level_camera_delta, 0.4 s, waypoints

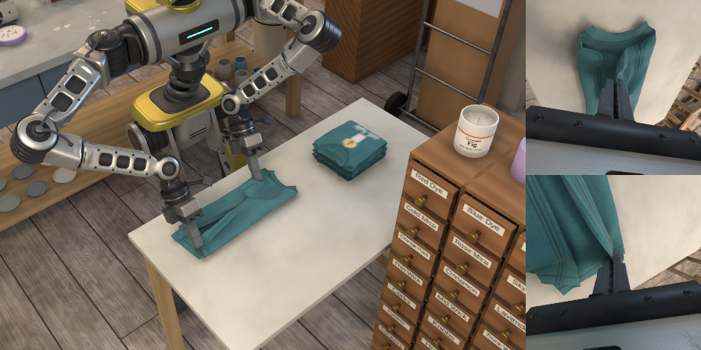R -190 1104 911, 30 88 -36, 57 -47 -67, 3. L -44 1092 1126, 25 85 -46, 41 -53 -75, 3. Base. Camera 1139, -2 70 72, 100 2 0

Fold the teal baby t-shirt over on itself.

R492500507500505500497 L498501501499500499497 B500500500
